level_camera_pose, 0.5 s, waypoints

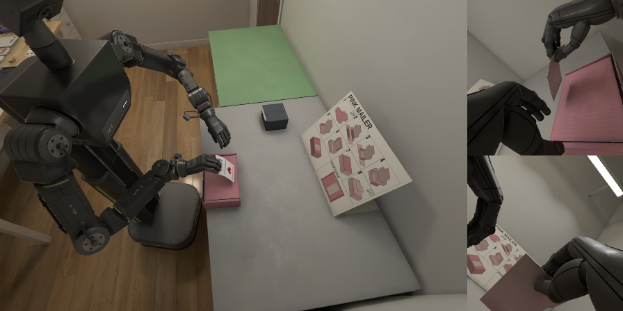R -75 696 427, 85 53 5, 53 -85 8, 0, tips 13 36 103, 16 43 104, 3 42 104, -10 41 101, -23 42 92. L -80 728 554, 16 96 -22, -59 27 76, 37, tips 13 -14 105, 17 -64 105, 3 -64 105, -10 -65 102, -23 -66 91. Base. Camera 867, -2 83 56, 100 3 0
R481674357585553505553415508000t500500500i500500500m500500500r500500500l500500500 L480682388516596478441527576037t500500500i500500500m500500500r500500500l500500500 B500500500

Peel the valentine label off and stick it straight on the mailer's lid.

R481674357585553506553415509000t501520490i500482490m501492495l500501500 L480682389517596479441527576036t500498500i500501500r500501500l500501500
